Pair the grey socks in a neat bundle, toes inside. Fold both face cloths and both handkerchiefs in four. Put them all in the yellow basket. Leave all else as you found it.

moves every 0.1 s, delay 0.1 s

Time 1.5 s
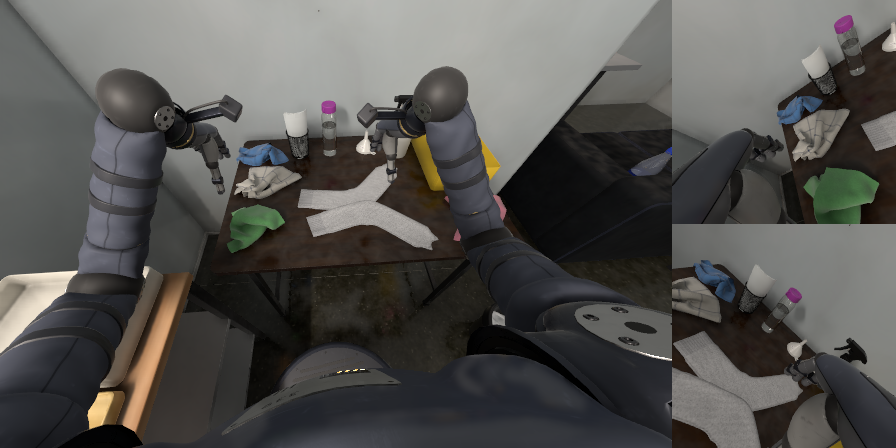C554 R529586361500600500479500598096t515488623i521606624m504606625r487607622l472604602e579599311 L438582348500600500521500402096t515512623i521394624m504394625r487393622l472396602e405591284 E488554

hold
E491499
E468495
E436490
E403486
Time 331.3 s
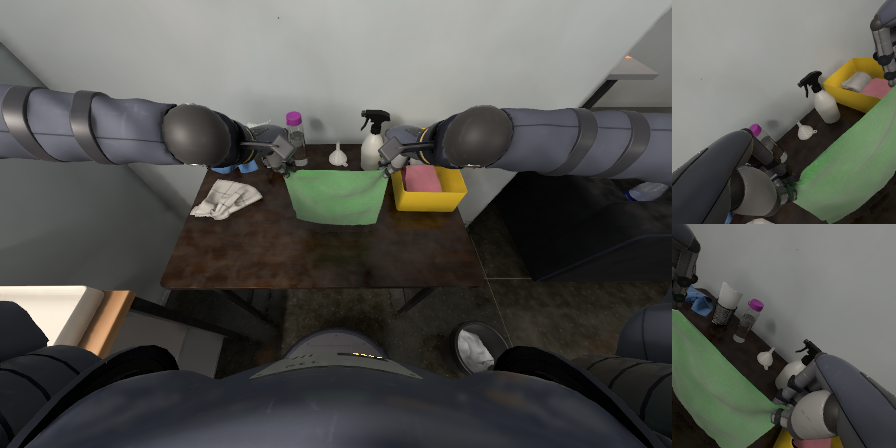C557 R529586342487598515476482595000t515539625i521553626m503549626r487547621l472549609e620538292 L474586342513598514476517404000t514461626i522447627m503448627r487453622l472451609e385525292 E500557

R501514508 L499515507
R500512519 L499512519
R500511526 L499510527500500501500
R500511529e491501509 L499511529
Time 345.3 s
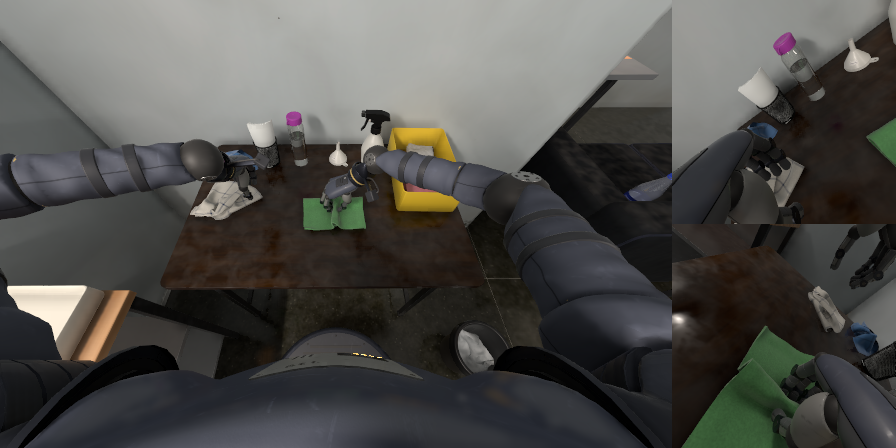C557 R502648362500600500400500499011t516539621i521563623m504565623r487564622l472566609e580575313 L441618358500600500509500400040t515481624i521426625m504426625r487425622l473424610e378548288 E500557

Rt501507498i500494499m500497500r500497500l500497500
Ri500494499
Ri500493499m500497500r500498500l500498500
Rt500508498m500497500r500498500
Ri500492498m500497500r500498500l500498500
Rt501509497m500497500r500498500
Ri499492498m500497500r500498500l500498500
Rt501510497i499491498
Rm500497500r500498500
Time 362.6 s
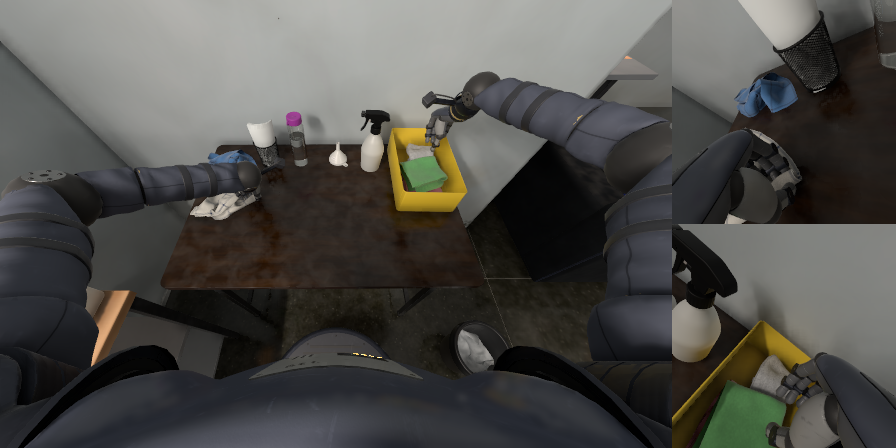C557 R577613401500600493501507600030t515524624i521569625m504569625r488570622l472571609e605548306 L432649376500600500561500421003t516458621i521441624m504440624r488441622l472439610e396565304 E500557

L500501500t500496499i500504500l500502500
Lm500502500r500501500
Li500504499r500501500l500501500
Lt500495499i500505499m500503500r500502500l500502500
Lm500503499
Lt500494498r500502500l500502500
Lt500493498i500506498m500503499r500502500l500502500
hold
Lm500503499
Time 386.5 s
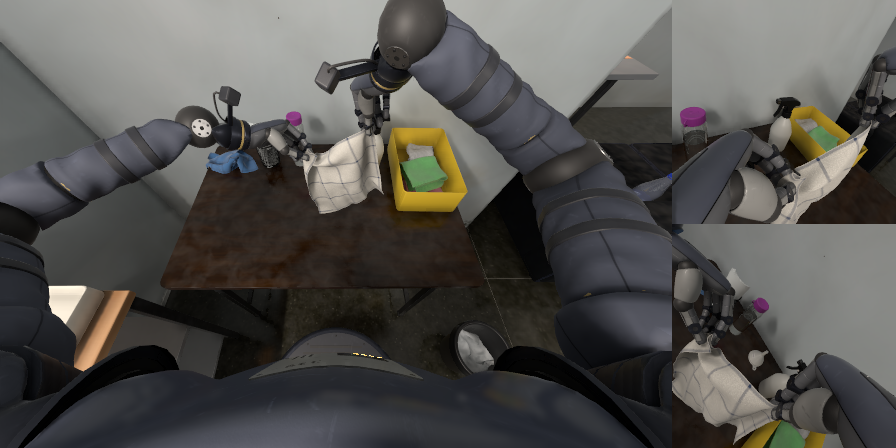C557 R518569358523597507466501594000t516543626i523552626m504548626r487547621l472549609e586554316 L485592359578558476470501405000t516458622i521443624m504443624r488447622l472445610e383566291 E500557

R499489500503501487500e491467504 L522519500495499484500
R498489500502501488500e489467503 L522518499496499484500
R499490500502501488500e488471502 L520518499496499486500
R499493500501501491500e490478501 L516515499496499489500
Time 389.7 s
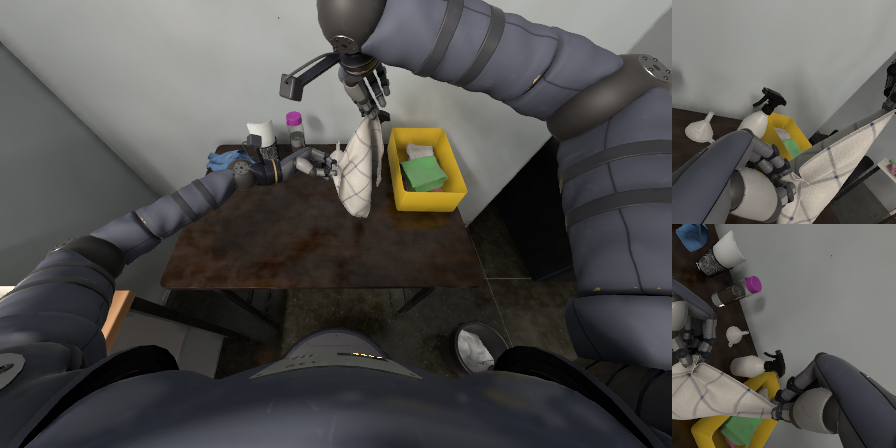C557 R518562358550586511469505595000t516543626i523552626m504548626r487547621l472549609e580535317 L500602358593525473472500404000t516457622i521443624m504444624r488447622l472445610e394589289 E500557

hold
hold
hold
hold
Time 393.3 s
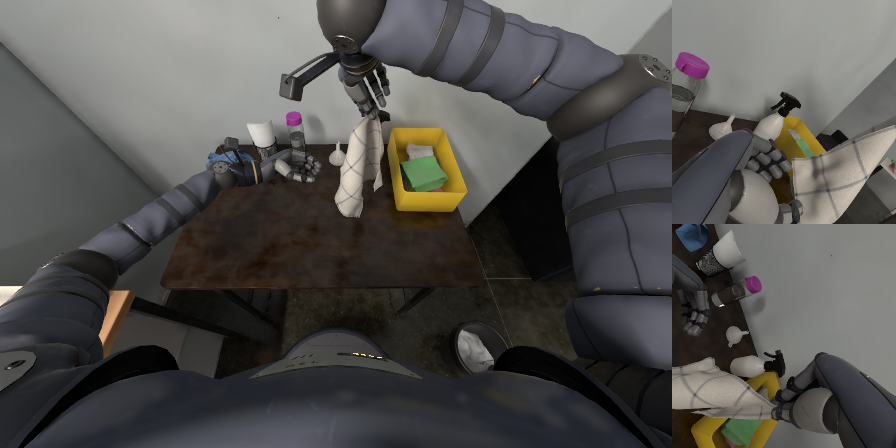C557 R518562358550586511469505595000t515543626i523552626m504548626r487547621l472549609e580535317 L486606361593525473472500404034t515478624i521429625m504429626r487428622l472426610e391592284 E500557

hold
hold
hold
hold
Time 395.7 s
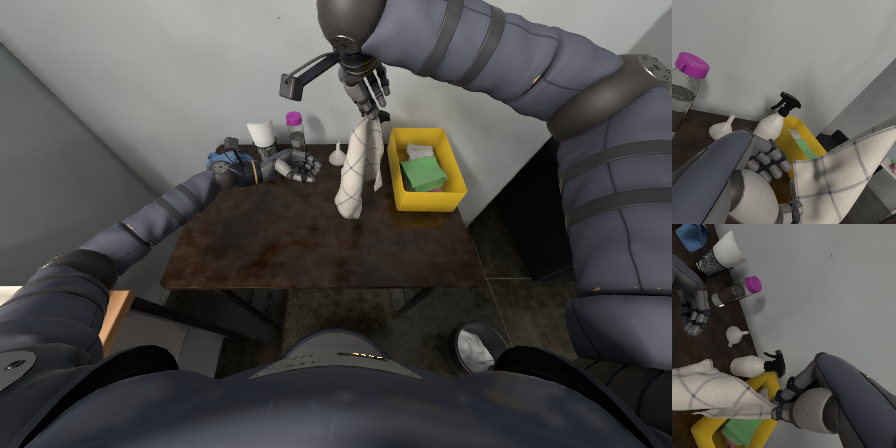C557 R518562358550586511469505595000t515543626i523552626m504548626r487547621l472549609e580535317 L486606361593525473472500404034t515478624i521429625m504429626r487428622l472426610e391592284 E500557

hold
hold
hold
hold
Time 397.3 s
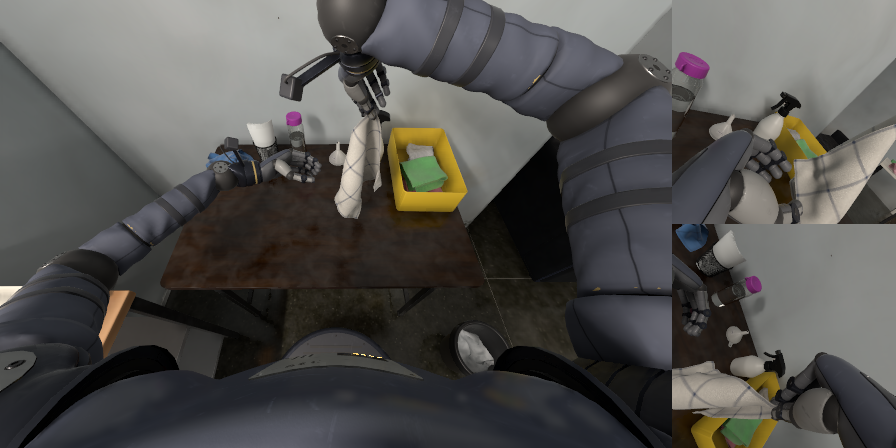C557 R518562358550586511469505595000t515543626i523552626m504548626r487547621l472549609e580535317 L486606361593525473472500404034t515478624i521429625m504429626r487428622l472426610e391592284 E500557

hold
hold
hold
hold
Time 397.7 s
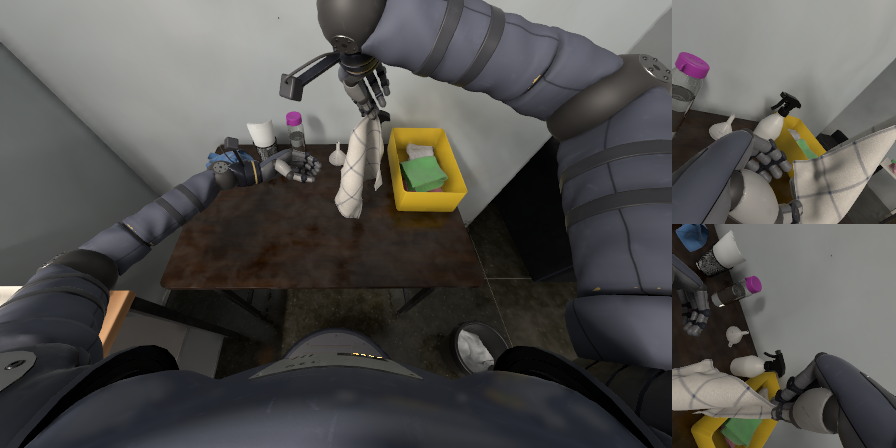C557 R518562358550586511469505595000t515543626i523552626m504548626r487547621l472549609e580535317 L486606361593525473472500404034t515478624i521429625m504429626r487428622l472426610e391592284 E500557

hold
hold
R500500500500497500500e504496498 Lt500499500i500501500m500501500r500501500l500501500
R500500500500495500500e506493497
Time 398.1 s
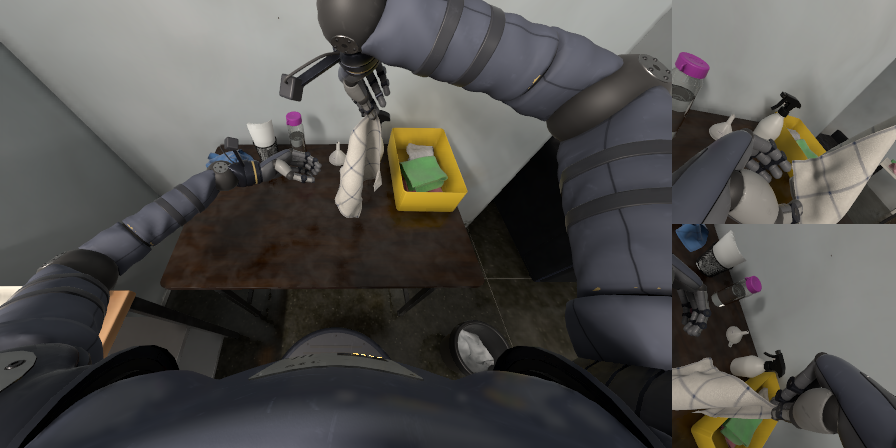C557 R518562358549586512468505595000t515543626i523552626m504548626r487547621l472549609e580535317 L486606361593525473472500404034t515478624i521429625m504429626r487428622l472426610e391592284 E500557

R500499501500492500500e509493496 L500500500500500501500
R500499501500490500500 L501500499
R501500501500489501500
R500500502500488501500 L501499499
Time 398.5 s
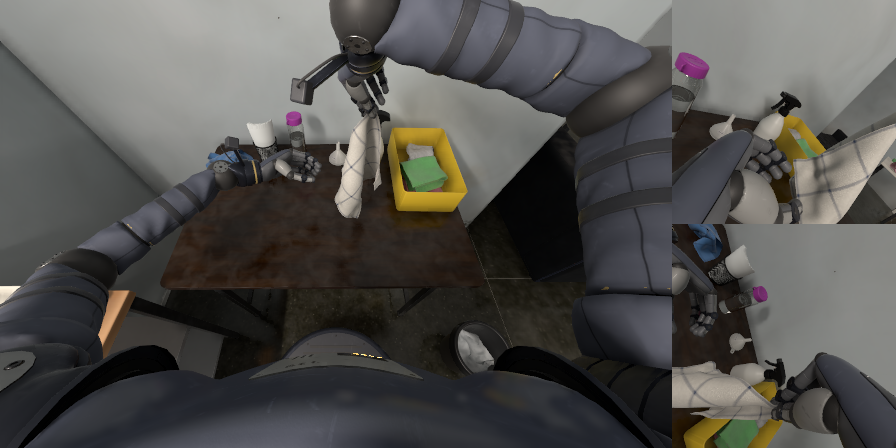C557 R518562359547586519454505589000t515543626i523552626m504548626r487547621l472549609e585533315 L486606361593526473472500404032t515477624i521430625m504430626r488429622l472427610e391591284 E500557

R501500502500487500500e513501495 L501499499500500501500
R500500501500487500500
R500499501500487500500
R500499501500487500500e511510497 L500499499
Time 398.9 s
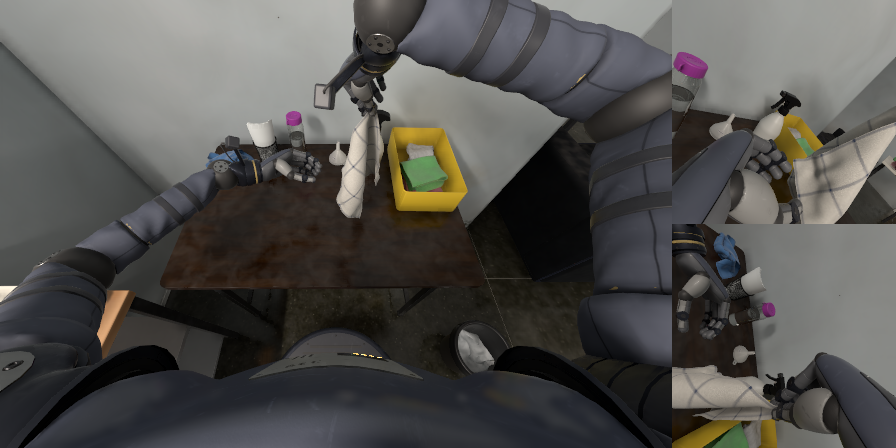C557 R518562360542586528438505578000t515543626i523552626m504548626r487547621l472549609e590534313 L486606361592527473472500404032t515477624i521430625m504430626r488429622l472427610e391590284 E500557

R501500502500487501500
R501500502500488501500 L501500499500500501500
R501500502500488500500
R501500502500487500500
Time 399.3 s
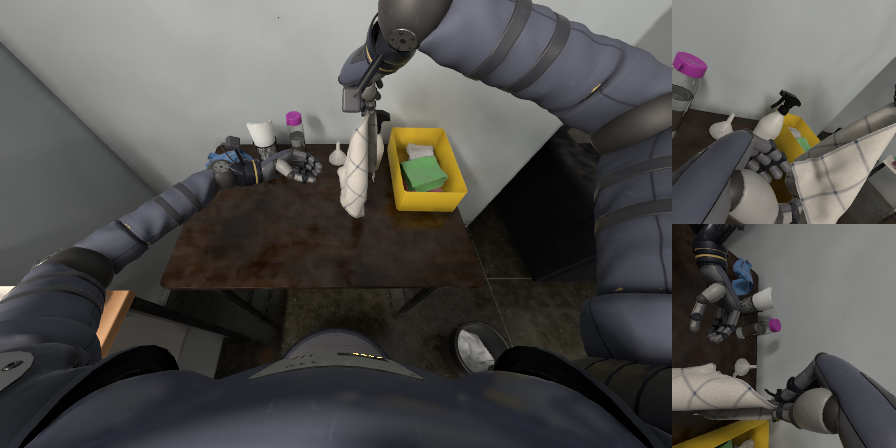C557 R518562361536586535425505566000t515543626i523551626m504548626r487547621l472549609e594537312 L487606360592528473472500404032t515477624i521430625m504430626r488429622l472427610e390590284 E500557

R501499502500487500500 L500499500
R500499502500487500500 L501499499500500501500
R501500502500488501500
R501500502500488501500
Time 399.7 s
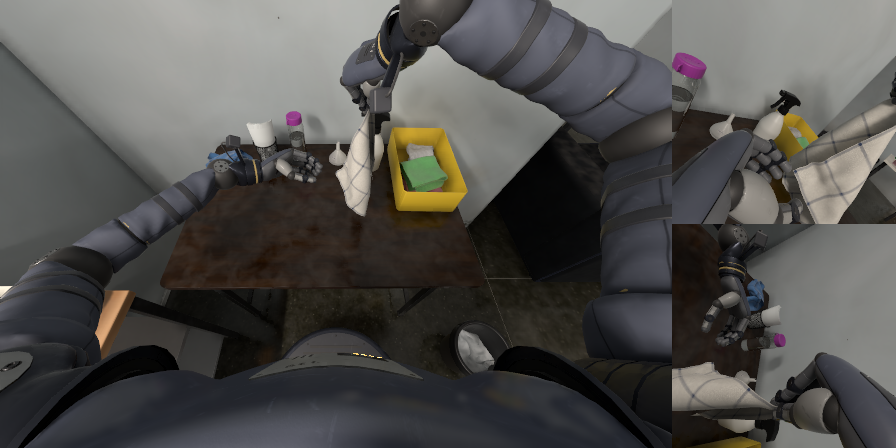C557 R518562363528586542412505548000t515543625i522551626m504549627r487547621l472549609e599541310 L487605360592528473472500404032t515477624i521430625m504430626r488429622l472427610e390589285 E500557

R501500502500487500500 L501499499
R500500502500487500500 L501499499500500501500
R501500502500487500500 L501500499
R501499502500488500500 L501500499
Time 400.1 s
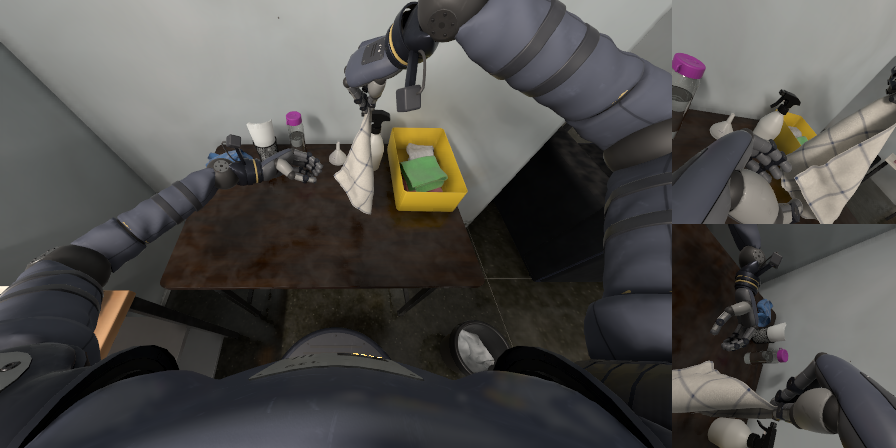C557 R518562364519586547405505530000t514543625i522551626m504549627r487547621l472549609e602543308 L487605360592529473472499404032t515477624i521430625m504430626r488429622l472427610e390589285 E500557

R501500502499488500500
R501500502499487500500 L500499499
R501499503500487501500 L500499499501500501500
R501499502500487501500
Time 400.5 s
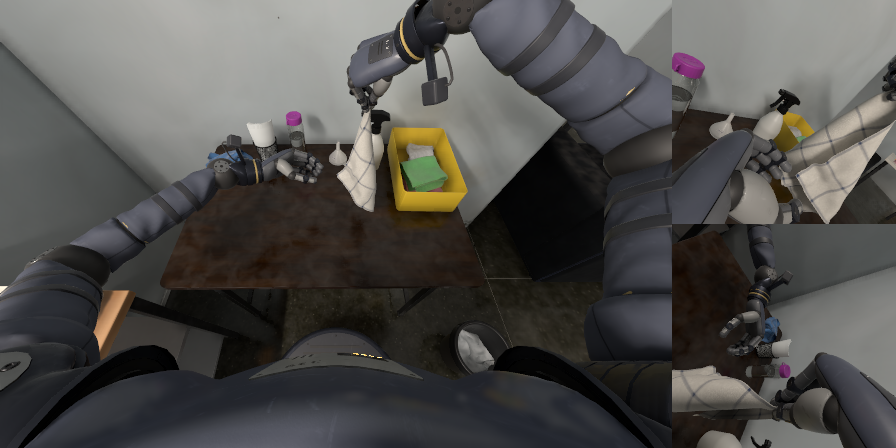C557 R518561365509587549401504511000t514543625i522551626m504549627r487547621l472549609e603545307 L487605360592530473472500404032t515477624i521430625m504430626r488429622l472427610e389588285 E500557

R501500502500488500500i498489496 L501500499
R500500503500488500500 L501500499e498495502
R500500503500488500500 L501499499e498495502
R501500502500489500500 L500499499500500501500e499497501
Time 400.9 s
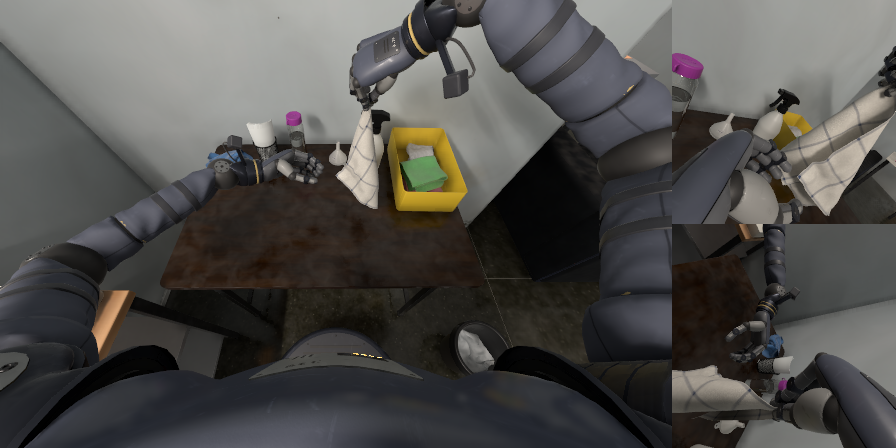C557 R518561366501587550400504494000t514543625i523550626m504549627r487547621l472549609e603547307 L488605359592530474472500404032t515477624i521430625m504430626r488429622l472427610e389587285 E500557

R501500501500491500500 L500500499
R500500501500494500500
R500500501500497500500
hold
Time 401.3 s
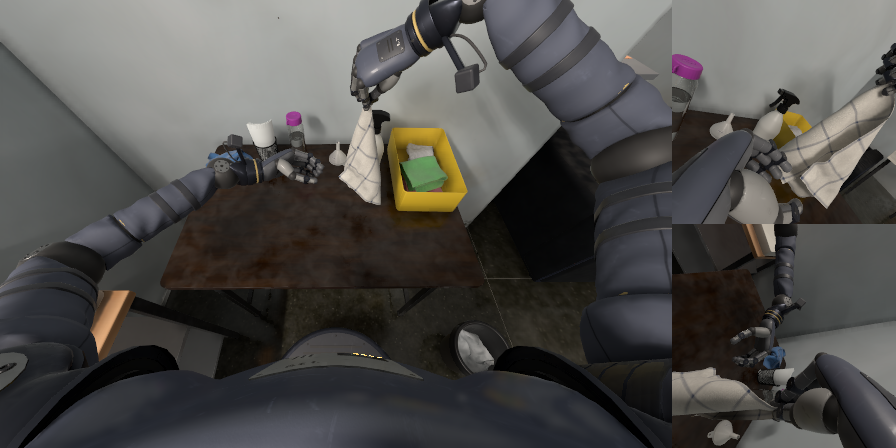C557 R518562367495587550402504482000t514543625i523550626m504549627r487547621l472549609e602548308 L488605359591531473472500404032t515477624i521430625m504430626r488429622l472427610e388587285 E500557

hold
hold
hold
hold
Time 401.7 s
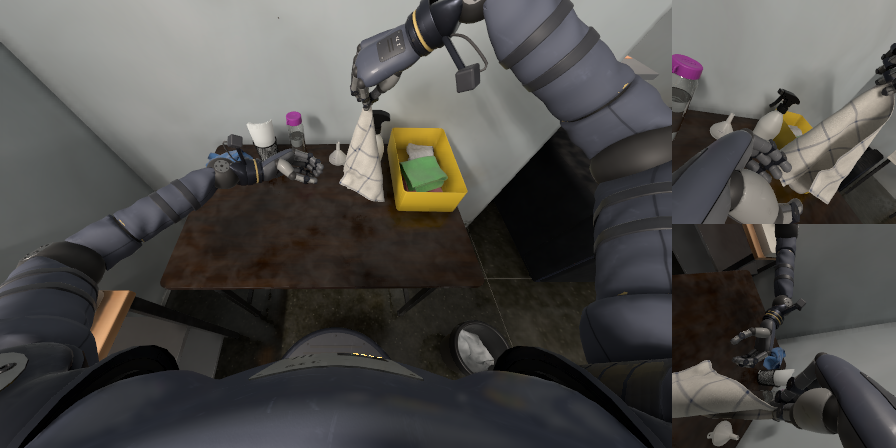C557 R518562367495587550402504482000t514543625i523550626m504549627r487547621l472549609e602548308 L488605359591531473472500404032t515477624i521430625m504430626r488429622l472427610e388587285 E500557

hold
hold
hold
hold
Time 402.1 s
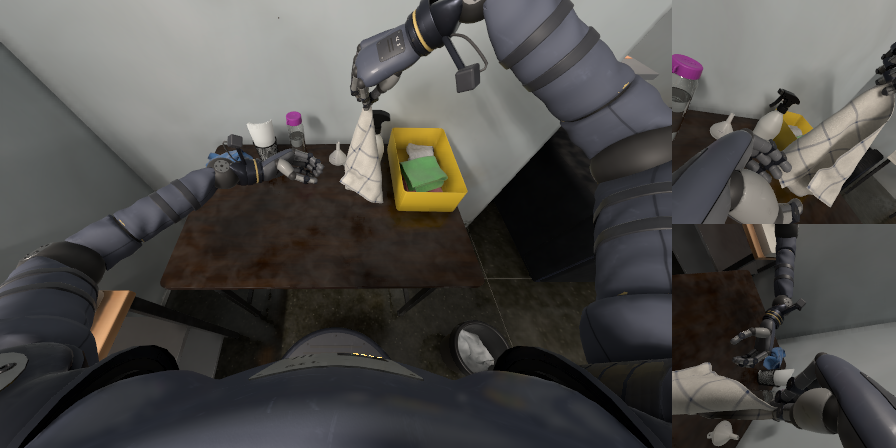C557 R518562367495587550402504482000t514543625i523550626m504549627r487547621l472549609e602548308 L488605359591531473472500404032t515477624i521430625m504430626r488429622l472427610e388587285 E500557

hold
hold
hold
hold
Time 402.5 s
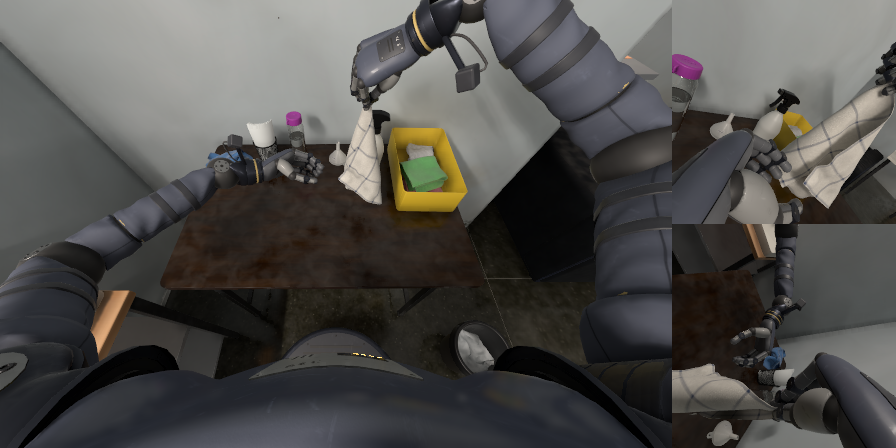C557 R518562367495587550402504482000t514543625i523550626m504549627r487547621l472549609e602548308 L488605359591531473472500404032t515477624i521430625m504430626r488429622l472427610e389587285 E500557

hold
hold
hold
hold
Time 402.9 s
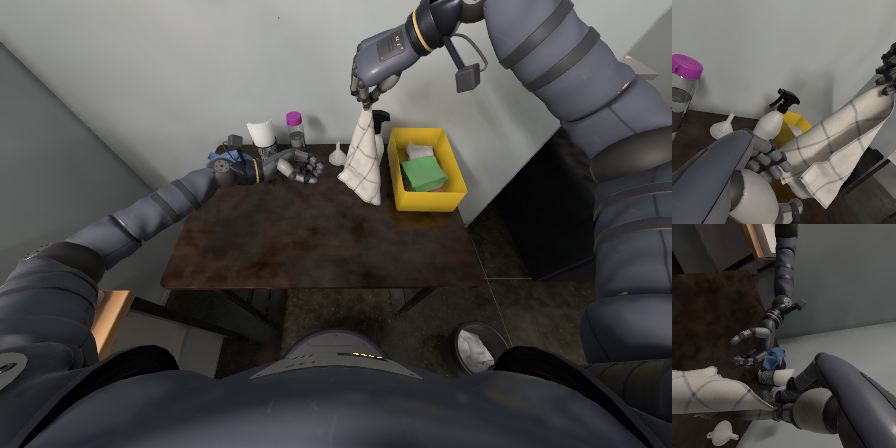C557 R518562367495587550402504482000t514543625i523550626m504549627r487547621l472549609e602548308 L488605359591531473472500404032t515477624i521430625m504430626r488429622l472427610e389587285 E500557

hold
hold
hold
hold
hold
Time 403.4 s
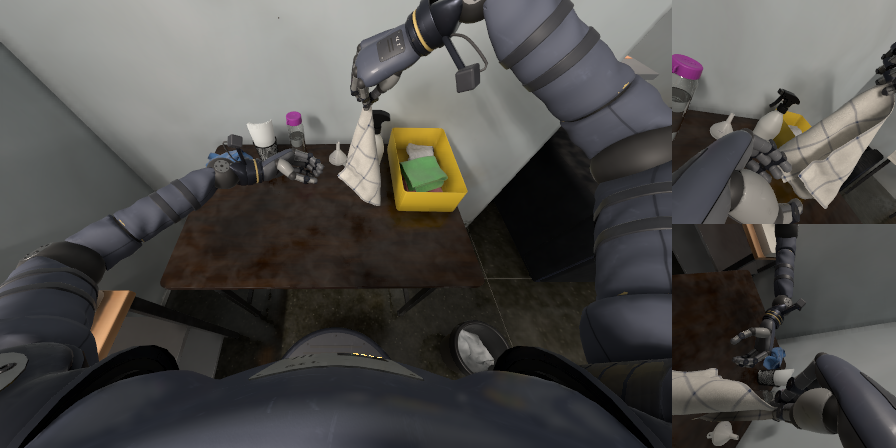C557 R518562367495587550402504482000t514543625i523550626m504549627r487547621l472549609e602548308 L488605359591531473472500404032t515477624i521430625m504430626r488429622l472427610e389587285 E500557

L504499503500502501500
L508498507501504502500
L512497511502506503500
L514497513501508503500
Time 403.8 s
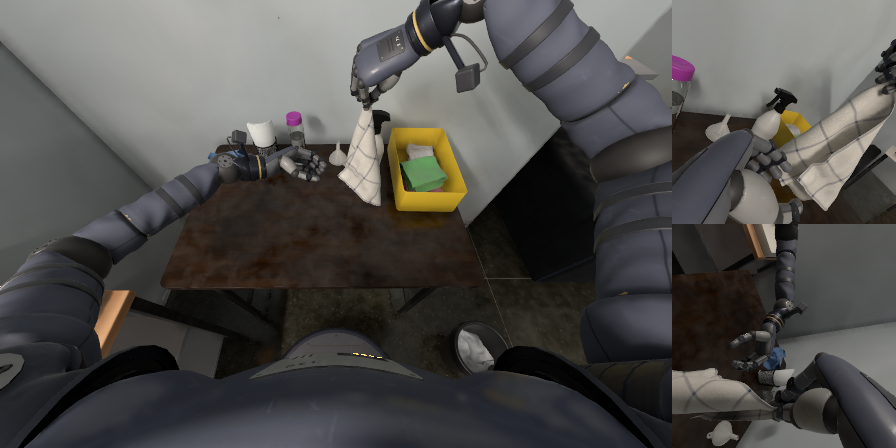C557 R518562367495587550402504482000t514543625i523550626m504549627r487547621l472549609e602548308 L491605362589534469467500406032t515477624i521430625m504430626r488429622l472427610e392586290 E500557

L516497511501507503500
L516499508501505503500
L515500504
L514501500
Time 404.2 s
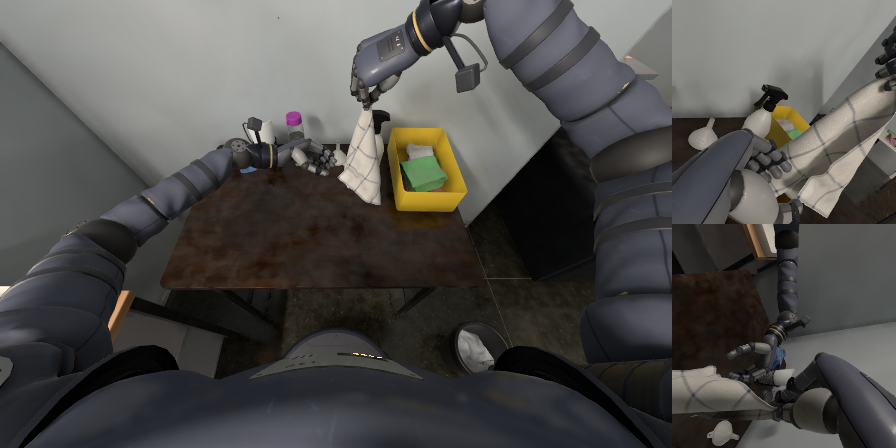C557 R518562367495587550402504482000t514543625i523550626m504549627r487547621l472549609e602548308 L497604365585537462459499409032t515477624i521430625m504430626r488429622l472427610e400586297 E500557

L513503498501500500500
L512504496
L511506494
L510506493
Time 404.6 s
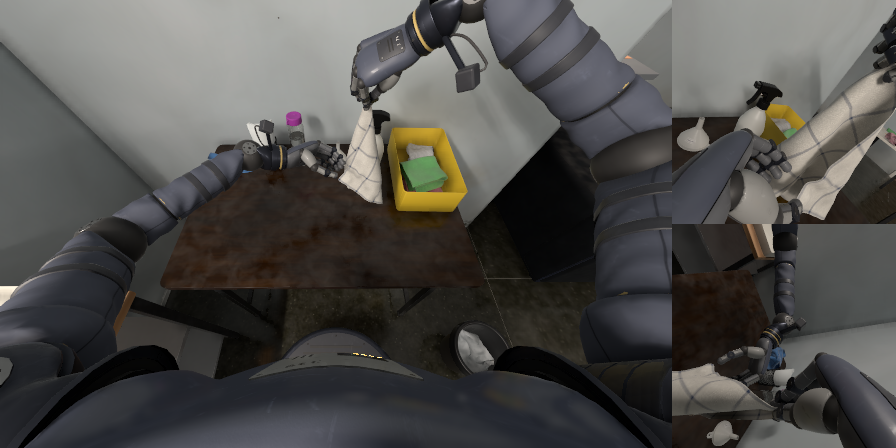C557 R518562367495587550402504482000t514543625i523550626m504549627r487547621l472549609e602548308 L503606364585538462459500409032t515477624i521430625m504430626r488429622l472427610e402587298 E500557

L508505493
L506504494
hold
L501501499
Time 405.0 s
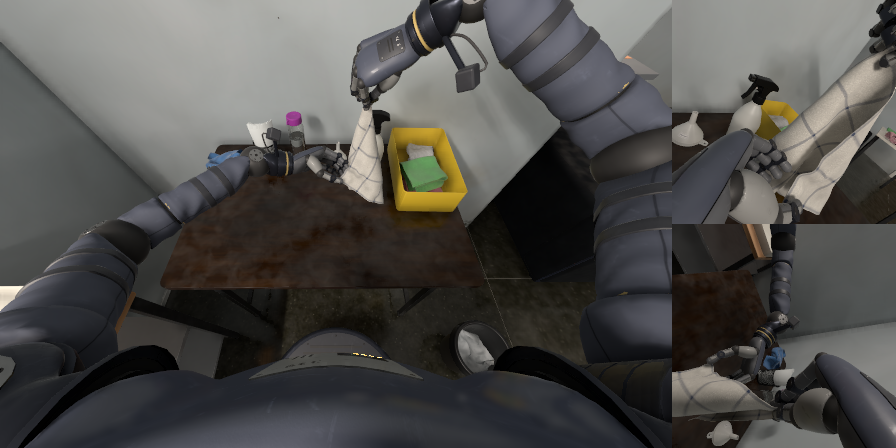C557 R518562367495587550402504482000t514543625i523550626m504549627r487547621l472549609e602548308 L505608361585538462459500409032t515477624i521430625m504430626r488429622l472427610e402588297 E500557

hold
hold
hold
hold
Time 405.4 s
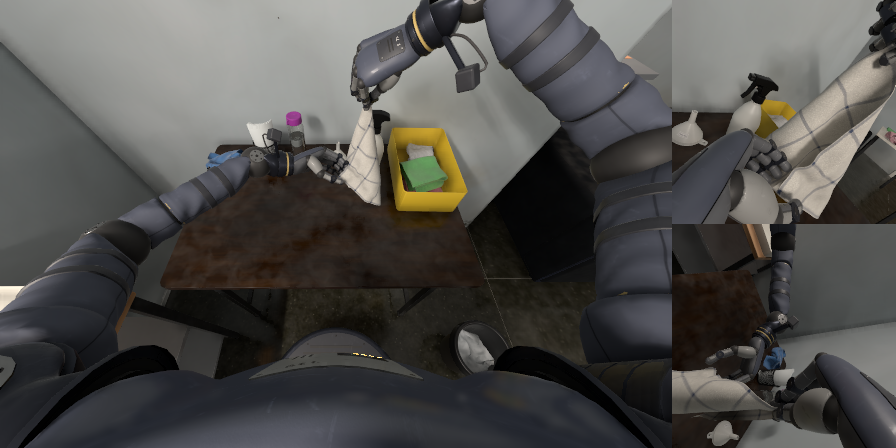C557 R518562367495587550402504482000t514543625i523550626m504549627r487547621l472549609e602548308 L505608361585538462459500409032t515477624i521430625m504430626r488429622l472427610e403588297 E500557

hold
hold
hold
hold
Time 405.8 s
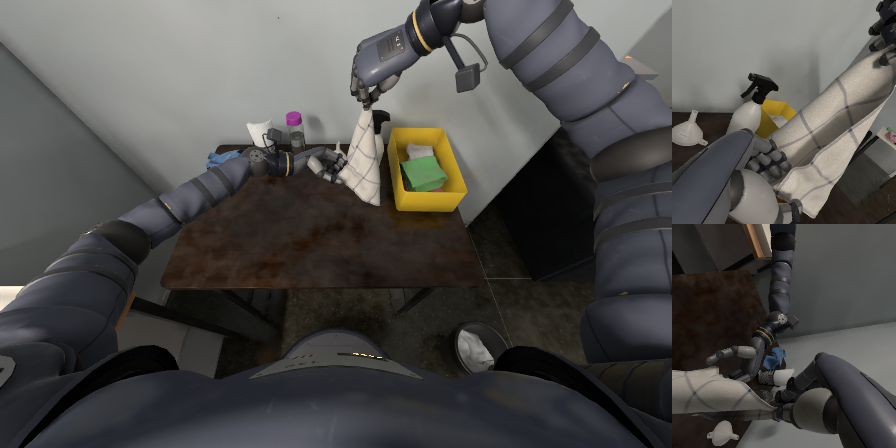C557 R518562367495587550402504482000t514543625i523550626m504549627r487547621l472549609e602548308 L505608361585538462459500409032t515477624i521430625m504430626r488429622l472427610e403588297 E500557

hold
Lt500495500i500505500m500505500r500505500l500505500
hold
Ll500505500
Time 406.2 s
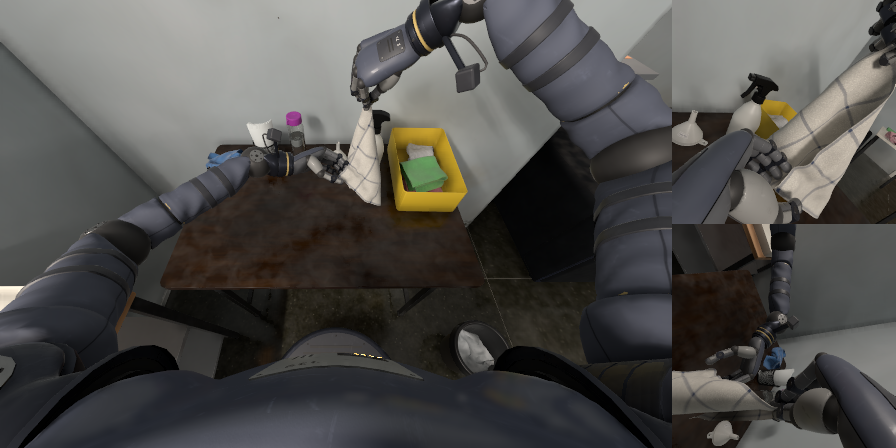C557 R518562367495587550402504482000t514543625i523550626m504549627r487547621l472549609e602548308 L505608361585538462459500409025t515473624i521433625m504433626r488433622l472430610e403588297 E500557

Lt500496499i500502499m500502499
Lt500497500i500504500m500505500r500504500l500505500
Lt500497500i500504500m500505500r500505500l500505500
Lt500497500m500505500r500505500
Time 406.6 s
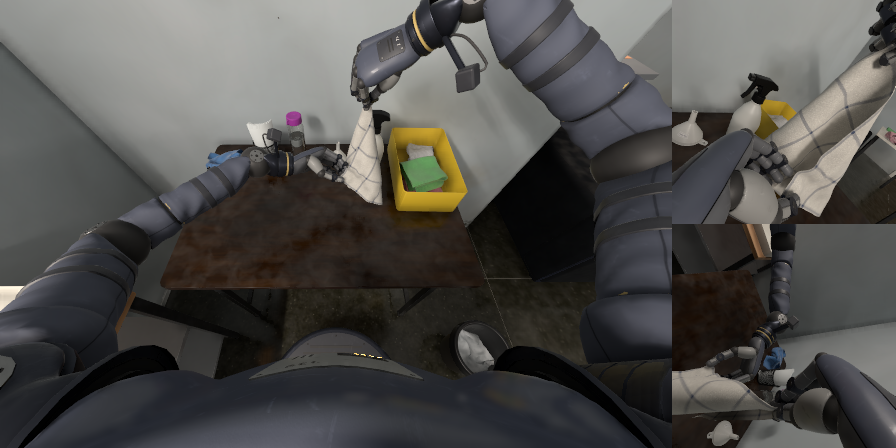C557 R518562367495587550402504482000t514543625i523550626m504549627r487547621l472549609e602548308 L505608361585538462459500409017t515470624i521437625m504438626r488437622l472436610e402588297 E500557

Lt500497500i500503500
hold
Lt500493498i500504499m500502499
Lt500496500i500505500m500505500r500505500l500506500
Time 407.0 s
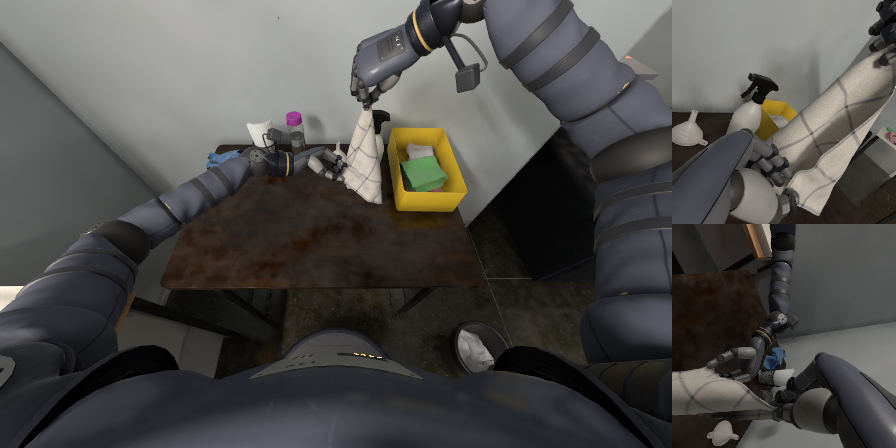C557 R518562367495587550402504482000t514543625i523550626m504549627r487547621l472549609e602548308 L505608361585538462459500409011t515467624i521440625m504441625r488440622l472437610e402588297 E500557

hold
Li500503500m500504500r500505500l501506500
Lt500498501i500505500m500505500r500506500l501506500
Lt500497500m500505500r500505500l500506500
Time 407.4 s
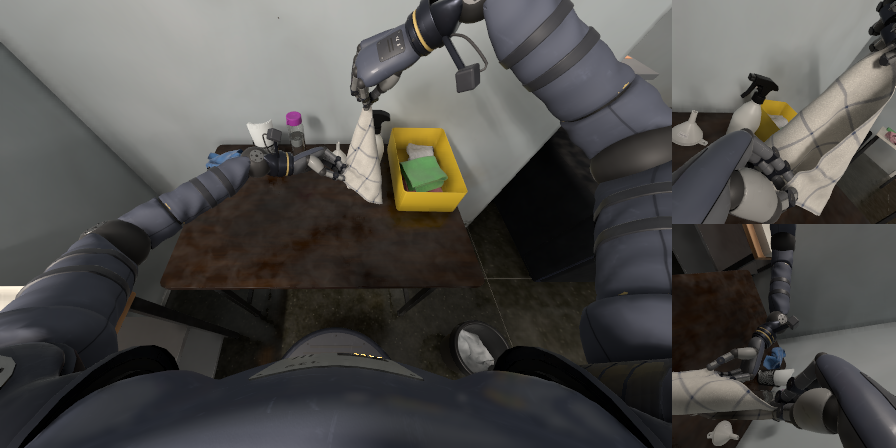C557 R518562367495587550402504482000t514543625i523550626m504549627r487547621l472549609e602548308 L505608361585538462459500409002t515463624i521446625m504446625r487446622l472444610e402588297 E500557

Lt500496500i500505500m500505500r500506500l500506499
Lt500495500i500505499m500505500r500505500l500504499
Lt500495500i500506499
Lt500493500
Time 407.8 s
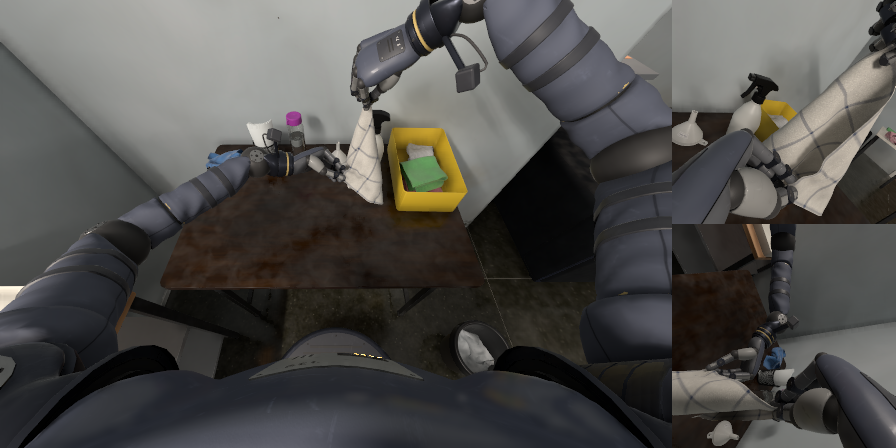C557 R518562367495587550402504482000t514543625i523550626m504549627r487547621l472549609e602548308 L505608361585538462459500409000t515461625i521448626m503452626r487452622l472450609e402588297 E500557

Li500503499
Lt501490496i499505498m501503498
Lt501483495i499509497m501505498
Lt502480493i499510496m501505497
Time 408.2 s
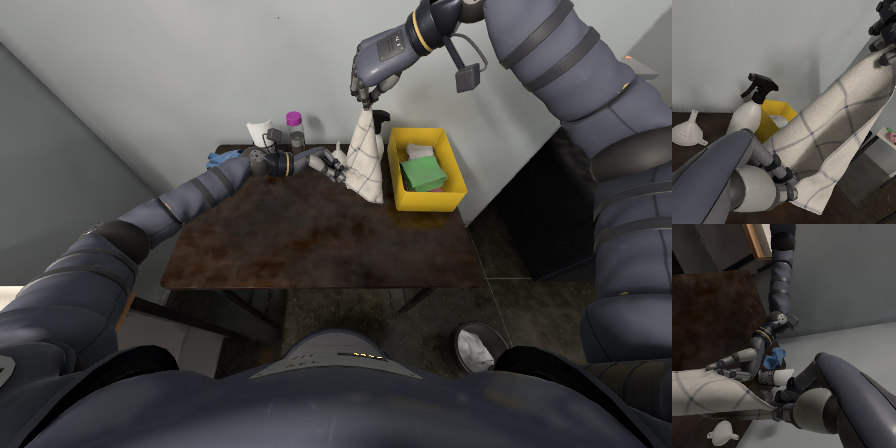C557 R518562367495587550402504482000t514543625i523550626m504549627r487547621l472549609e602548308 L505608361585538462459500409000t515461626i521451625m504452626r487453622l472451609e402588297 E500557

hold
hold
hold
hold
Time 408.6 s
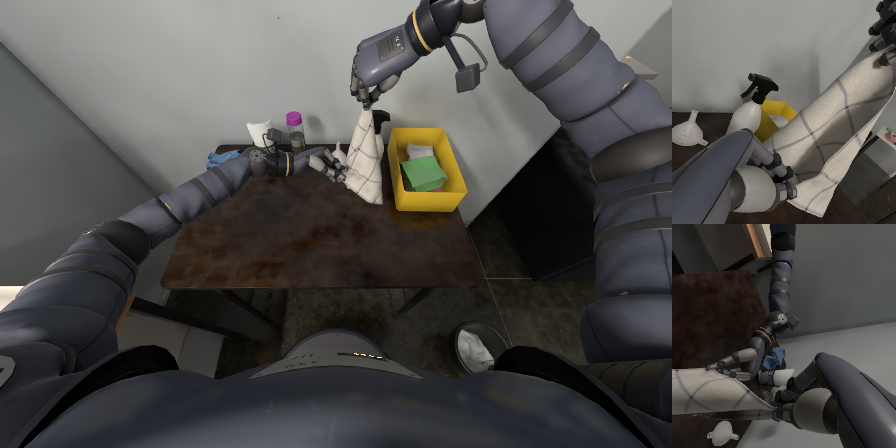C557 R518562367495587550402504482000t514543625i523550626m504549627r487547621l472549609e602548308 L505608361585538462459500409000t515459626i523451625m504452626r487453622l472451609e402588297 E500557

hold
hold
R500500498499503500500 L497499499500501501500
R501501496497506500500 L493498498501501502500
R502503495496509500500 L490497497502501504500
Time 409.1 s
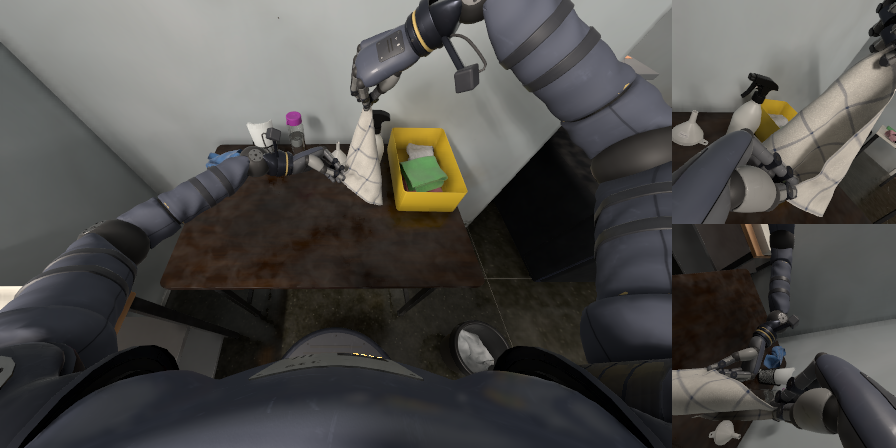C557 R518562366496587549401504485000t514543625i523550626m504549627r487547621l472549609e602548308 L504608361584539462458500409000t515459626i523450625m504452626r487453622l472451609e402588297 E500557

R502504494495511500500e504494497 L488496497502502505500e489487500
R502504493495513500500 L486495497503502506500
R503505493494514501500 L486495495503502507500
R503506492494514501500 L486494495503502507500
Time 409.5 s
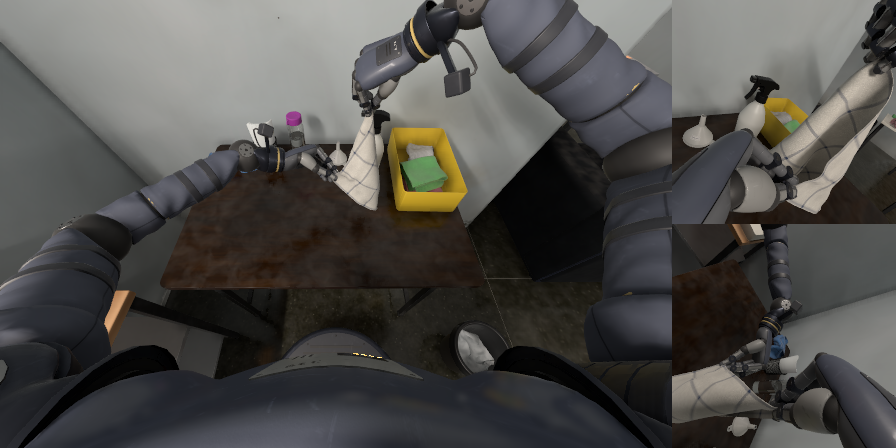C557 R519564363504591542400503503000t514543626i523550626m504549627r487547621l472549609e604546307 L499606360580547461456500410000t515459626i523450625m504452626r487453622l472451609e398583297 E500557

R503506493494514502500 L487494495504502507500
R503506493495514503500 L487494494504501507500
R504507493495514503500 L488493494503500508500
R504506493495514503500 L488493494503500508500
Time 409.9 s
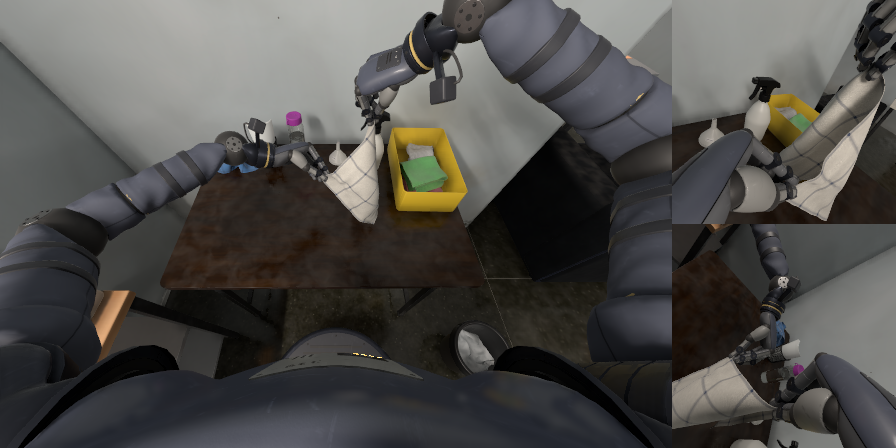C557 R521567360509594533403501524000t514543626i523550626m504549627r487547621l472549609e606546305 L493604357573557463455500411000t515459626i523450626m504452626r487453622l472451609e392577295 E500557

R503507493495514504500 L488493494504500508500
R503508493496513505500 L488492493504500509500
R504508493496513505500 L489491492504499509500
R504508493495514505500 L490491492504498510500
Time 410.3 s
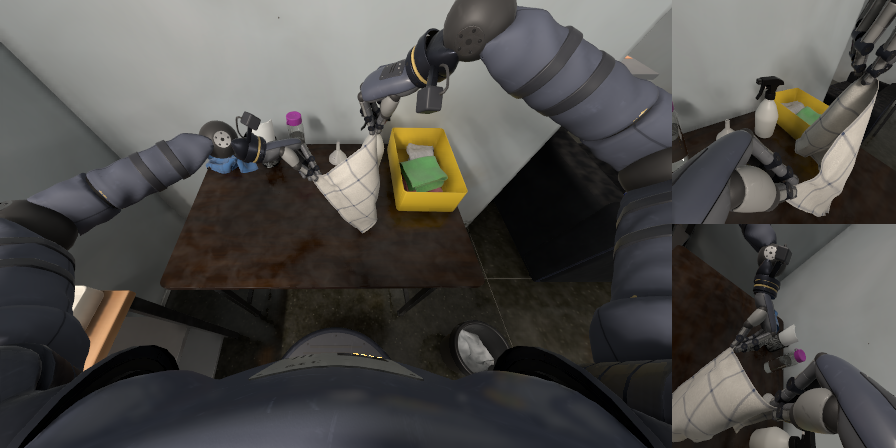C557 R522570356508597524410497544000t515543626i523550626m504549627r487547621l472549609e608548303 L487601355565569467455499411000t515459626i523450626m504452626r487453622l472451609e387570294 E500557

R503509493496514505500 L490491492505498510500e490479496
R503509493497514505500 L490490492505498510500
R503509493497514505500 L491490491504498510500
R504510492497514505500e508502493 L492490491505498510500
